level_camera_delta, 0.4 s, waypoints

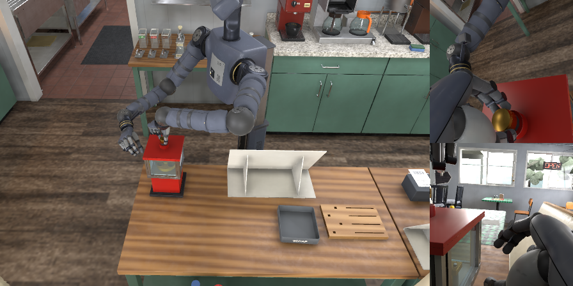R -337 1018 1122, 55 62 -56, -22 -53 -82, 41, tips 15 19 124, 24 75 125, 6 75 125, -10 40 66, -21 39 60. L -212 924 1101, 1 100 0, 46 0 -89, 24, tips 15 -26 125, 24 -65 125, 6 -67 125, -10 -42 56, -22 -42 51. Base. Camera 2000, 1 65 76, 100 -1 0

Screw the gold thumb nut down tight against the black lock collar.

R500500500500500500501t500500500i500501500m500501500r500500500l500500500 L500499500499536501485t500489498i499505499m500504499r499500501l500500500 B500500500
